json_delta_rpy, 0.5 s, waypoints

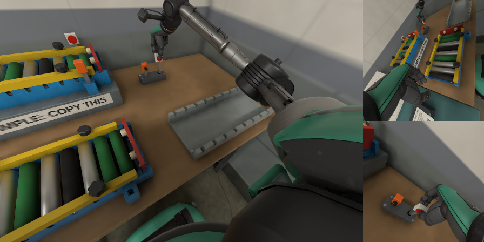R 704 -295 971, 4 0 -100, 100 0 4, 12, tips 15 31 124, 23 58 125, 6 59 125, -10 43 56, -22 42 51. L 317 388 1065, 0 0 -100, -71 71 0, 24, tips 15 -27 124, 21 -66 125, 4 -66 125, -13 -67 122, -28 -69 110. Base. Head -32 42. Camera 145 -44 1246, 50 -39 -77, -52 -85 9

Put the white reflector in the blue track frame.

{"right": {"position": {"x": 0.9, "y": 0.3, "z": 11.4}, "grip": 0.00, "thumb": {"thumb_x": 2.7, "thumb_y": 19.1, "thumb_z": -6.2}, "index": {"index_x": -1.7, "index_y": -9.8, "index_z": -3.7}, "middle": {"middle_x": -0.5, "middle_y": -8.6, "middle_z": -3.9}, "ring": {"ring_x": -0.1, "ring_y": 0.3, "ring_z": -0.3}, "little": {"little_x": 0.7, "little_y": -0.9, "little_z": 0.9}}, "left": {"position": {"x": -0.1, "y": 0.0, "z": 0.0}, "thumb": {"thumb_x": 0.0, "thumb_y": -0.1, "thumb_z": 0.0}, "index": {"index_x": 0.0, "index_y": -0.6, "index_z": 0.7}, "middle": {"middle_x": 0.0, "middle_y": -0.1, "middle_z": 0.0}, "little": {"little_x": 0.0, "little_y": -0.1, "little_z": 0.0}}}
